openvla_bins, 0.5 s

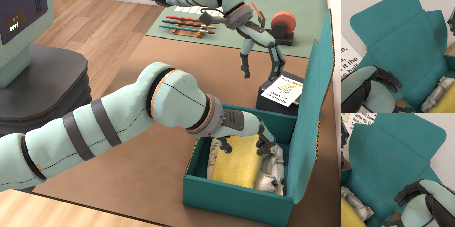R 125 57 651, 21 58 79, 98 -9 -19, 40, tips 13 13 104, 18 66 105, 4 66 105. L 192 -85 824, 4 93 36, -87 -14 47, 40, tips 13 -13 104, 18 -66 105, 3 -66 105. Base. Camera 642, 0 -78 -63

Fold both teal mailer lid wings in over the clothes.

121 132 92 174 150 133 128 128 128 128 128 128 128 128 128 128 138 94 138 83 102 129 127 128 128 128 128 128 128 128 128 128 128 128 128
